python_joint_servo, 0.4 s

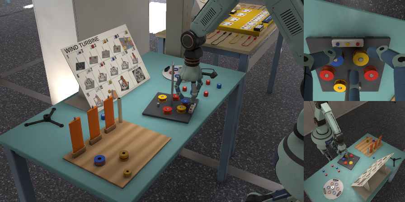R joints 9 23 111 3 36 -81, 428 -75 80, 0 0 -100, 35 94 0, 49, tips 0 -32 146, 28 17 147, -28 16 147. Torso joints 230. Base. Camera -2 970 713, 44 -75 -50, -86 -50 0
arm.servo_j([0.165, 0.402, 1.940, 0.046, 0.634, -1.417])
arm.gripper.move(0.049)
arm.move_thumb(0.000, -0.032, 0.146)
arm.move_index(0.028, 0.017, 0.147)
arm.move_middle(-0.028, 0.016, 0.147)
torso.move(0.230)
base.move(0.000, 0.000, 0.000)

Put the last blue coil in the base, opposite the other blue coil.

arm.servo_j([-0.026, 0.376, 1.982, -0.006, 0.615, -1.186])
arm.gripper.move(0.050)
